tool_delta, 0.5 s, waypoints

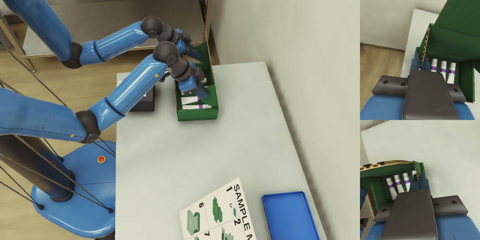R 83 789 585, 54 84 1, 0 1 -100, 7. L 71 814 788, 73 67 7, 11 -1 -99, 6. Base. Camera 1827, 0 86 52, 100 0 0

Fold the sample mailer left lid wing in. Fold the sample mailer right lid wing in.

R496499511501518500493 L496500511499518500494 B500500500
